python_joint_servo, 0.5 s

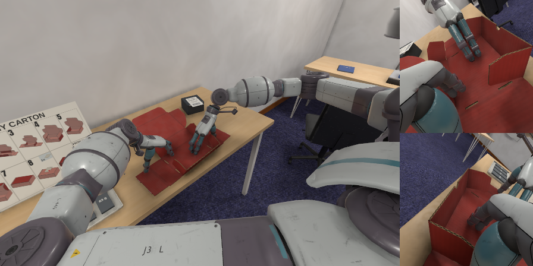R joints 102 37 -87 94 106 -56 -52, 689 -1 840, 2 4 -100, -15 99 4, 119, tips 21 -16 150, 30 130 153, 6 131 155. L joints 105 56 -90 93 111 -54 -54, 726 239 849, 1 1 -100, -18 98 1, 119, tips 21 14 152, 30 -130 153, 5 -131 155. Torso joints 420. Base. Camera 144 453 1480, 62 -48 -62, -62 -78 -1
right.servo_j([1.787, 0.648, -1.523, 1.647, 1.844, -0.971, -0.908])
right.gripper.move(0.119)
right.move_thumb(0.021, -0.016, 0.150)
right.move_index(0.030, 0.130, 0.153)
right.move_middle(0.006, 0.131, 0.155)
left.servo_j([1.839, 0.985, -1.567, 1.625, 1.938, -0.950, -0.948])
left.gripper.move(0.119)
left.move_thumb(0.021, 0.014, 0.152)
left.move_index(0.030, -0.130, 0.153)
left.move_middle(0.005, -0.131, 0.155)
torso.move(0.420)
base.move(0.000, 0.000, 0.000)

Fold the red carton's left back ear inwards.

right.servo_j([1.765, 0.634, -1.536, 1.618, 1.841, -0.966, -0.923])
right.gripper.move(0.111)
right.move_thumb(0.022, -0.009, 0.152)
right.move_index(0.030, 0.131, 0.153)
right.move_middle(0.005, 0.127, 0.157)
left.servo_j([1.819, 1.049, -1.544, 1.620, 1.964, -0.979, -1.009])
left.move_index(0.030, -0.130, 0.154)
left.move_middle(0.004, -0.132, 0.154)
torso.move(0.419)
